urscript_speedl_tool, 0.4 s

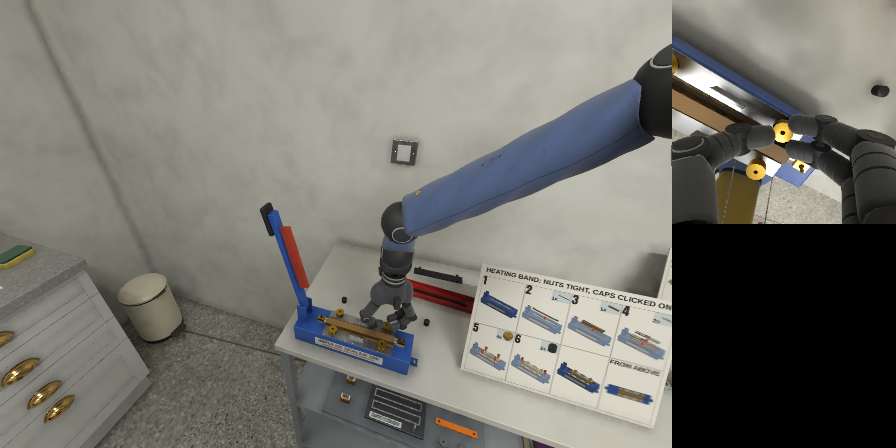R 143 679 526, 0 100 0, 99 0 15, 11, tips 0 -21 159, 15 13 160, -15 13 161. Camera 763, 0 54 84, 100 0 0

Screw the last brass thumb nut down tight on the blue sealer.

speedl(in_tool([-0.001, -0.001, 0.000, 0.00, -0.02, 1.85]), a=5)
rq_move(255)
set_thumb([0.000, 0.000, 0.000])
set_index([0.000, 0.000, 0.000])
set_middle([0.000, 0.000, 0.000])
